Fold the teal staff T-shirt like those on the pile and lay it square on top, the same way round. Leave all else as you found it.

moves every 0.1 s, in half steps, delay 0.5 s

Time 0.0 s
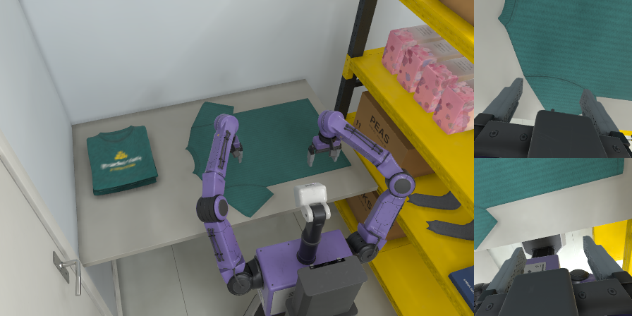C548 R582809519500600500597500525094e646794480 L487825531500600500597500525094e476792451

hold
R500498500 L500498500
R500490500e500490500 L500490500e500490500
R500480500e500480500 L500480500e500480500
R500466500e500466500 L500468500e500466500
R500456500e500456500 L500456500e500456500
R500444500e498446498 L500444500e502448500
R500434500e494438494 L500432500e504444502
R500432498e494436494 L500432500e504442502
R500436498e496438496 L500436500e502442502
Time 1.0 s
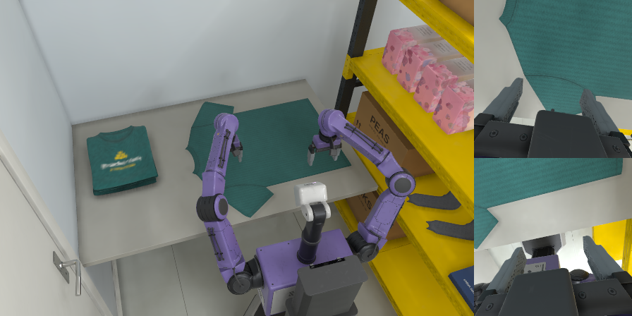C548 R582807519500600500597500525094e645791480 L487822531500600500597500525094e476790451

R500440500e500442500 L500442500e500442500
R500442500e500442500 L500442500e500442500
R500442500e500442500 L500442500e500442500
R500440500e500442500 L500440498e502442500
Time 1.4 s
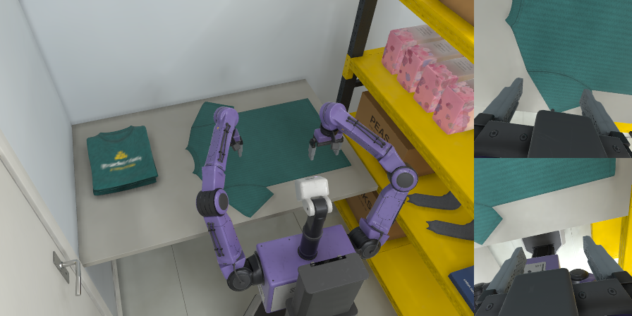C548 R582799519500600500597500525094e645785479 L487814531500600500597500525094e477784451

R500442500e500444500 L500442498e500442500
R500444500e502444502 L500444500e500444500
R500444500e500444500 L500444500e500444500
R500444500e500444500 L500444500e500444500
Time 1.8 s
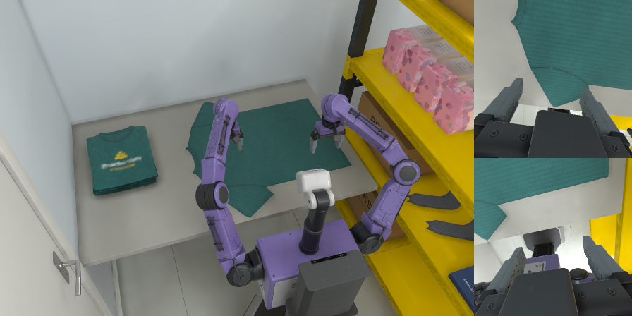C548 R582789519500600500597500525094e644775479 L487804531500600500597500525094e477774451

R500442500e500442498 L500442500e500444500
R500444498e502444500 L500444500e500442500
R500444498e502442500 L500444500e500442500
R500444500e502444502 L500444500e500442500
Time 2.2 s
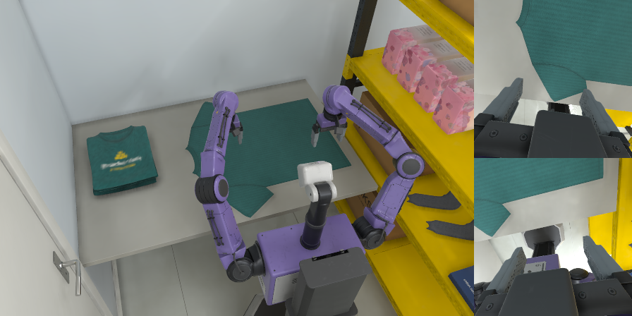C548 R582780519500600500597500525094e644766479 L487795531500600500597500525094e477765451

R500442500e500444500 L500444500e500442500
R500444500e500444502 L500444500e498444500
R500444500e500444500 L500444500e500444500
R500444500e500444500 L500444500e500444500
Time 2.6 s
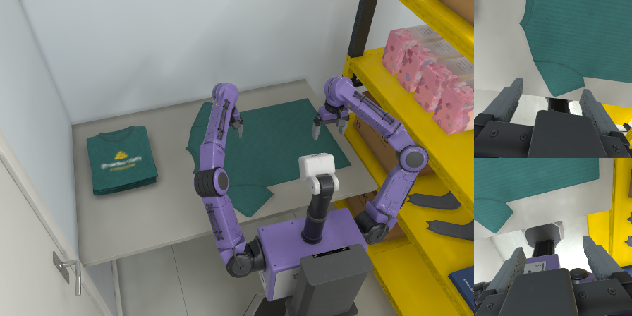C548 R582770519500600500597500525094e644755479 L487785531500600500597500525094e477754451

R500444500e500444500 L500444500e500444500
R500444500e500444500 L500444500e500444500
R500446500e502446502 L500446500e498444498
R500452500e506448504 L500452500e496444498
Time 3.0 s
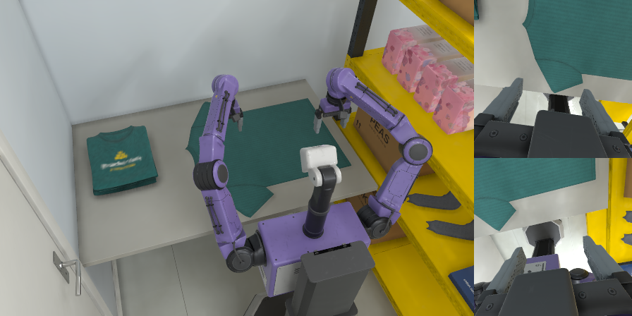C548 R582762519500600500597500525094e644748479 L487777531500600500597500525094e477747451

R500462500e508456506 L500462500e494450496
R500474500e506470506 L500472500e496464498
hold
hold
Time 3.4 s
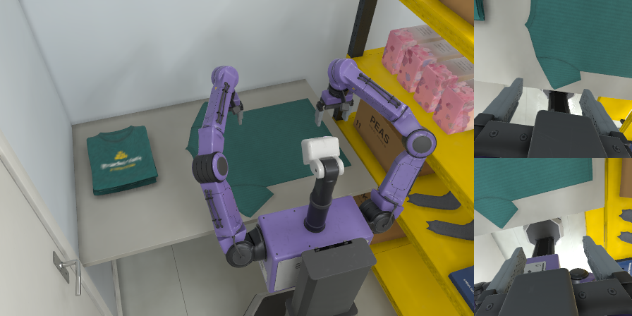C548 R582752519500600500597500525094e645737479 L487767531500600500597500525094e477736451

R500496500
hold
hold
hold
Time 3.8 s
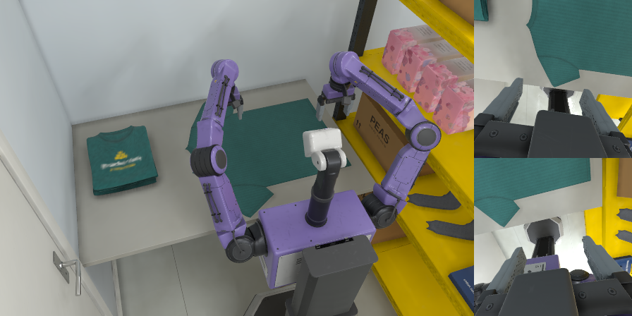C548 R582747519500600500597500525094e646731480 L487762531500600500597500525094e476730451

L508516488
L514532476500500500494
L522548462
L526558454500500500496
L530568448
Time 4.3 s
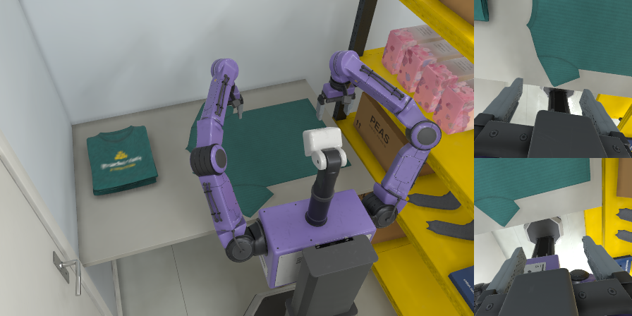C548 R582747519500600500597500525094e646731480 L487762531500600500597500525094e476730451

L532576442500500500496e466494450
L536584438e462498452
L538590432500500500495e446514462
L541596428e432528472
